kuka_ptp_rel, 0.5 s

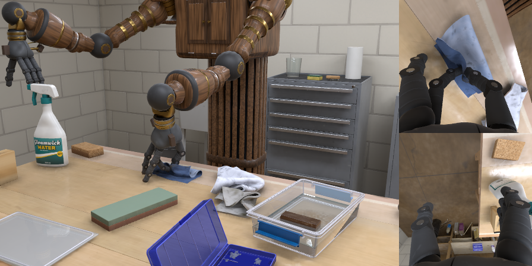R joints 51 23 62 16 -115 -102, 661 -453 255, 0 0 -100, 0 100 0, 126, tips 0 -75 145, 23 74 147, 0 74 147, -23 74 147. L joints 42 -9 43 1 -102 -28, 601 123 32, -29 -9 -95, -79 58 19, 0, tips 0 5 144, 23 -78 145, 0 -10 147, -23 -89 140. Torso joints 941. Camera 1570 800 436, -83 -49 -25, -51 86 -1

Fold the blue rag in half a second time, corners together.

; hold
